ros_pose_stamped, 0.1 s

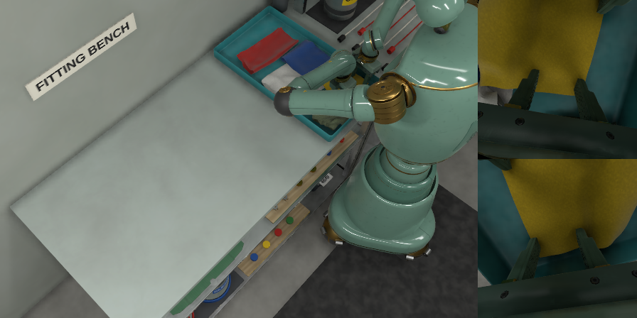R 346 -82 779, 1 7 -100, 99 -14 0, 52. L 360 21 781, -2 -19 -98, -99 14 -1, 52. Base. Camera -154 1151 2330, 33 -36 -87, -73 -68 1
right_pose: {position: {x: 0.3463, y: -0.0824, z: 0.7789}, orientation: {x: -0.754, y: -0.656, z: -0.025, w: 0.023}}
right_gripper: {position: 0.0523}
left_pose: {position: {x: 0.3600, y: 0.0211, z: 0.7806}, orientation: {x: 0.653, y: -0.752, z: 0.065, w: 0.068}}
left_gripper: {position: 0.0516}
base: {forward: 0.0000, left: 0.0000, turn_left: 0.000}

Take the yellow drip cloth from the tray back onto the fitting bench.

right_pose: {position: {x: 0.3486, y: -0.0828, z: 0.7772}, orientation: {x: -0.755, y: -0.655, z: -0.025, w: 0.021}}
right_gripper: {position: 0.0493}
left_pose: {position: {x: 0.3602, y: 0.0209, z: 0.7785}, orientation: {x: 0.653, y: -0.751, z: 0.065, w: 0.069}}
